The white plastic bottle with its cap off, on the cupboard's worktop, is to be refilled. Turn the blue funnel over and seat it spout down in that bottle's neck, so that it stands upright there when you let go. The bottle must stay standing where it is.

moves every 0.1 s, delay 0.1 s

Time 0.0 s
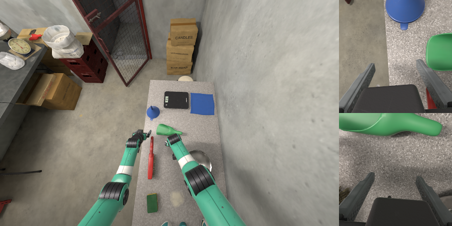C568 R504712272500600500600500495080e522608232 L451711299503588548600500494080e446623219 E502569

hold
E492500
E472500
E441500
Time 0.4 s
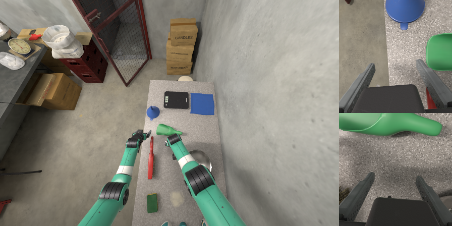C568 R504712272500600500600500495080e522608232 L451711299503588548600500494080e446623219 E502569

E408500
E379500
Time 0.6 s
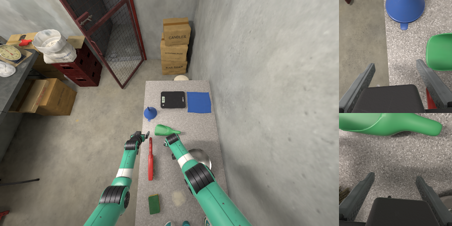C568 R502712272500600500600500500080e522608234 L448711297500588548600500500080e447623216 E495569

E357500
E345500
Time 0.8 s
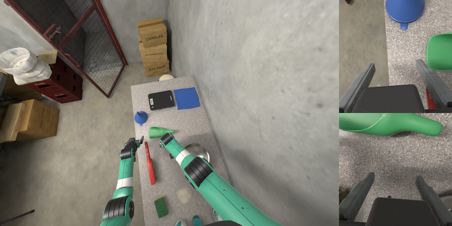C568 R498714275500600500598500521080e526610242 L440713287490588547598500521080e456625209 E480569

E343500
E352500
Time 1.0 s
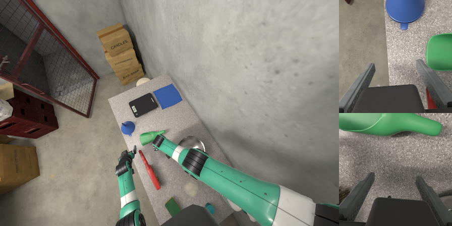C570 R486718262500600500587500549080e522614239 L426717257477588542587500549080e465629187 E461569

E371500
E399500
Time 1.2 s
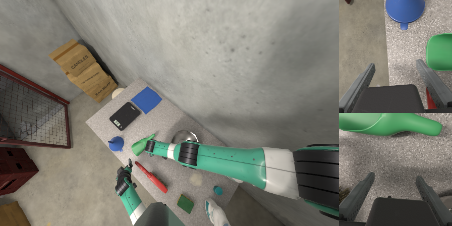C568 R480715262500600500565500576080e522611253 L426714236464588531565500576080e487626184 E443569

E433500
hold
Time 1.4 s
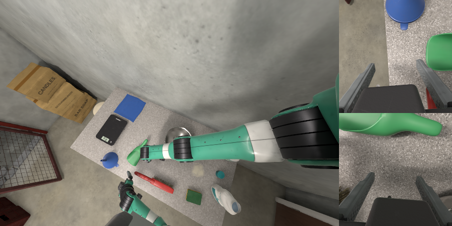C570 R471714251500600500542500591080e514610254 L425713213457588520542500591080e498625178 E430569

hold
hold
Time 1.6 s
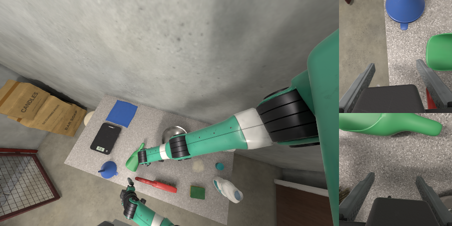C569 R466716250500600500529500596080e509612259 L427715205454588514529500596080e504627182 E426569

hold
hold
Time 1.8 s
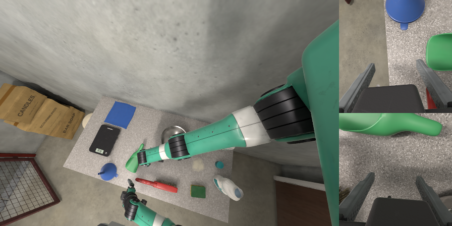C569 R466716249500600500526500597080e508612259 L428715203454588513526500596080e505627182 E425569

hold
R499499500
R492495498499499501500e489489498 L499498499500500501500
R483489496498498502500e491491499 L497495498501499502500
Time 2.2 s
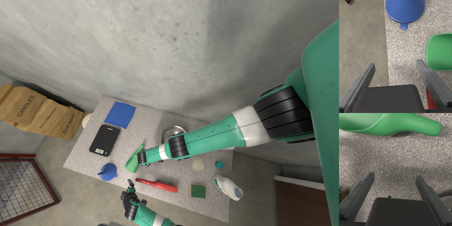C569 R465716249500600500526500597080e507611259 L428715203454588513526500597080e506627182 E425569

R470480493497495505500e490491501 L495491495501498504500
R459472491495493508500 L493488491502497505500
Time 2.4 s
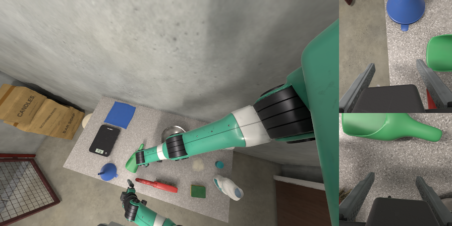C569 R461713248498600498524502597080e505609259 L427713202452587513525500597080e507627181 E425569

R445465489494492513500 L491483483502496507500
R436461489494491517500 L489479474502494509500
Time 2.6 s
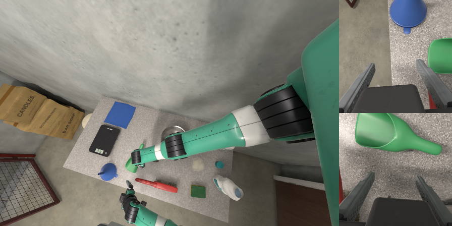C569 R453707246492599494519507598080e504608259 L426711200448585513523499597080e509628180 E425569

R429461491495491523500 L489475459501490511500
R428464494496492527500 L490472446500487511500
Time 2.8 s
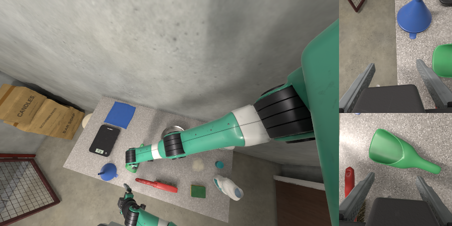C569 R441700244480598490512512599080e502606260 L424707194443581511518500598080e513629178 E425569

R434471497498495531500 L494471434498485511500
R442477500499497533500 L499472427497484510500
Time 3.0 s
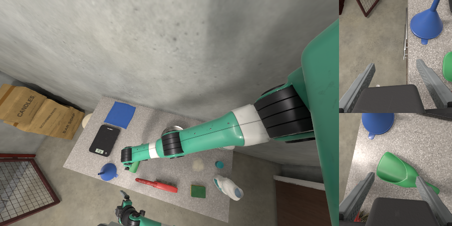C569 R428694243464592487506516599080e502605261 L422702184437578506510501599080e517630176 E425569

R456484502499499534500 L506475423496482509500
R468487504499500534500 L511478421495481508500
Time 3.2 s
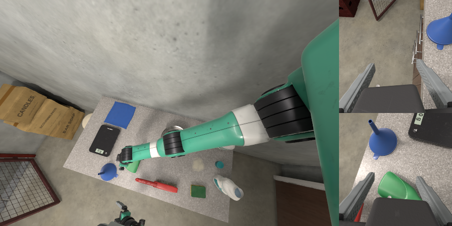C569 R420691243447584486501517599080e504608261 L423697171433574498500503600080e522631174 E425569

R482489504498501533500 L517480421494481507500
R494489502498501532500 L522481422494481506500
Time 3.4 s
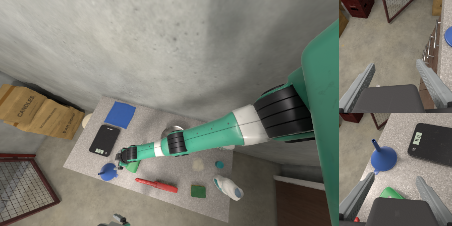C569 R415689244432572485498518598080e509613262 L425694157431571488489505599080e526632173 E425569

R507488500496501532500 L528483423493480504500
R517486498495500531500 L532484425493480503500
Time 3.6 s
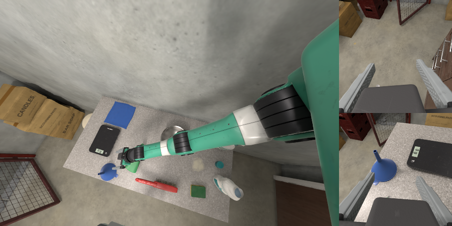C569 R415687244420558485495519598080e516618263 L430690144430568478478508597080e530632173 E425569

R527484497494499529500 L535487432494481502500
R532484496494497526500 L535488440494483502500
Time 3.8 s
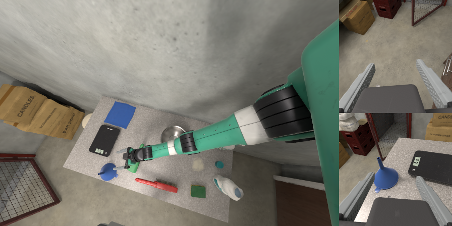C569 R419684244411543483491521597080e523623264 L436688132432567468467511594080e532632174 E425569

R531486495494497520500 L530492454495486501500
R526489495495497515500 L523494467496490500500
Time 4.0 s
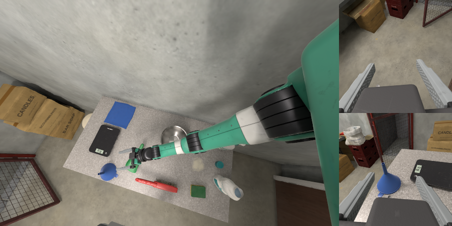C569 R425682243407530480487523596080e530626265 L442686123435565461459513590080e534632175 E425569

R517493497 L513497481498494500500
hold
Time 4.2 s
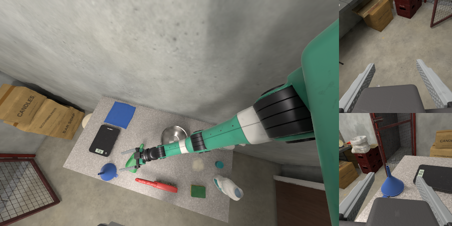C569 R428680242405523478484525596080e533628266 L444685119437564457455515588080e535632176 E425569

R503499499
hold
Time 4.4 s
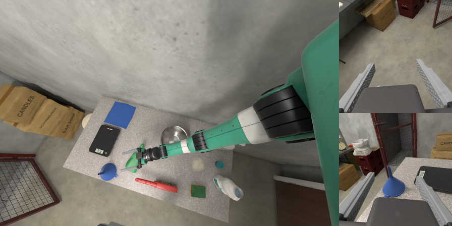C569 R429680242405522478484525595080e534628266 L445685118437564456454515588080e535632176 E425569

hold
hold
B499502496
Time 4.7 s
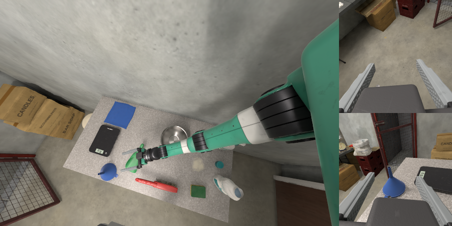C569 R429680242405522478483525595080e534628266 L445685118437564456454515588080e535632176 E425569

B497504490
B495507482
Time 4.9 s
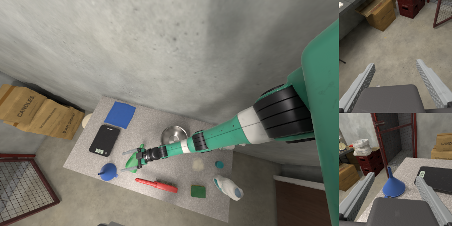C569 R429680243405522478484525596080e535628265 L444685119437564457455515588080e535632175 E425569

B492511475
B490514467
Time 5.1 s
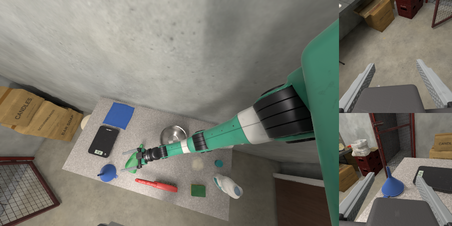C569 R430680243405522479485525596080e536628264 L443685119436564457456515588080e534632174 E425569

B488517460
B487520453
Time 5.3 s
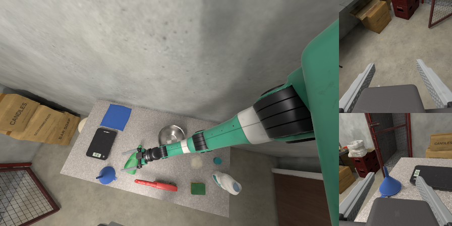C569 R431680247404522482488525596080e539628265 L442685123435564459458515590080e534632175 E425569

B485523447
B483525441
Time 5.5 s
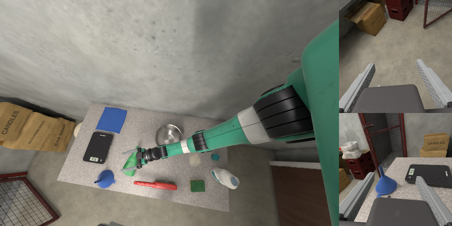C569 R430678245404522481487525596080e538626263 L442684120436564459458515589080e533630173 E425569

L501500500500500500500 B482528436
B481530431
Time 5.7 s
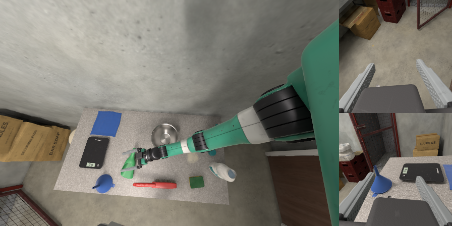C569 R433677246404522482488525596080e540625263 L443682122435564459458515590080e535629173 E425569

B480532426
B479533422
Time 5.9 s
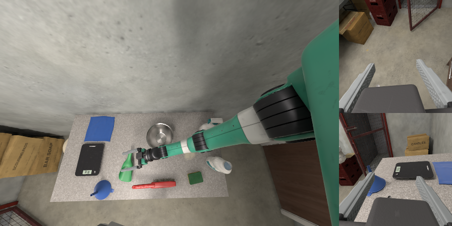C569 R435677243404522483489525596080e543625259 L443683119435564460460515590080e536629169 E425569

L500500500500500500500 B478535419
B477537417
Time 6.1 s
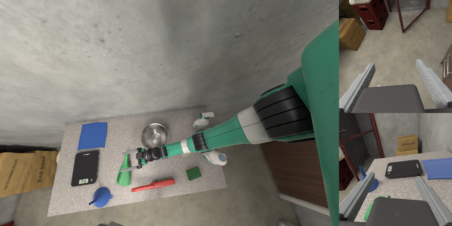C569 R434677248404523485491525596080e542625262 L440682124434564461461515591080e534629172 E425569

B476538415
B476538413
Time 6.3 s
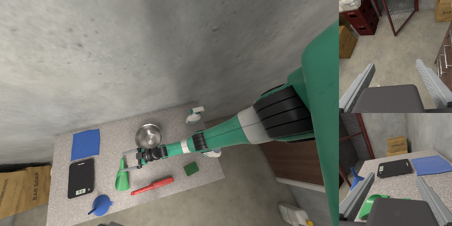C568 R434677247404523484490525596080e543625261 L442683122435564460460516590080e535629172 E425569

B477538412
R499500501500500501500 B477538412
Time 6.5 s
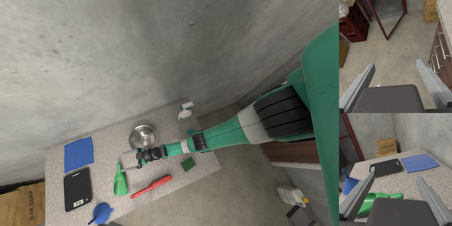C569 R435678245404523484490525596080e543626259 L442683121435564460460516590080e535630170 E425569

B477538413
B477537415
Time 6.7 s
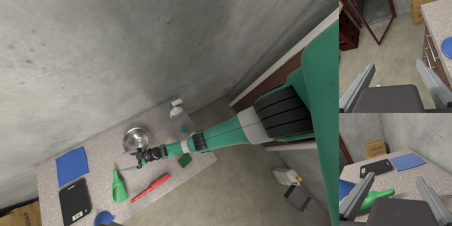C569 R434678247404522484490525596080e542625261 L441683123435564460460516590080e534630172 E425569

B477536417
B478535420
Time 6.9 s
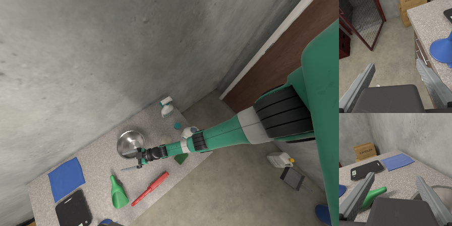C569 R435678246404522484490525596080e543626260 L443683121435564460460516590080e536630170 E425569

B479534423
B480532427
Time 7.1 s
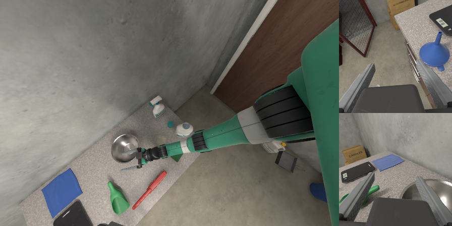C568 R434677249404522484490525596080e541624263 L441682124435564460460516590080e534628174 E425569

B481529431
B482527436
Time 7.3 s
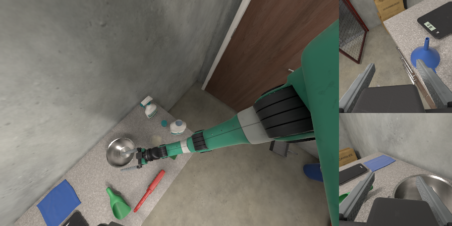C569 R432680247404522483488525596080e540627263 L441685122435564459459516590080e534632173 E425569

B484525441
B485523448
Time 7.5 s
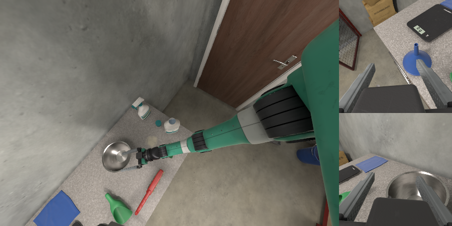C569 R433678247404522482488525596080e540625263 L443683122435564459459515590080e535629173 E425569

B487520454
B488516461
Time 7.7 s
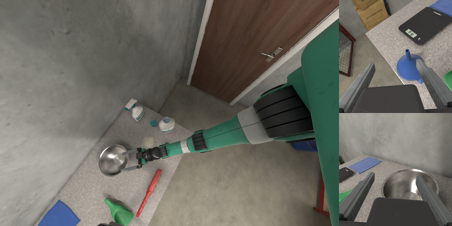C569 R434679242404522481486525596080e541626261 L446684117436564458457515589080e538631171 E425569

L499500501 B491513468
B493510475
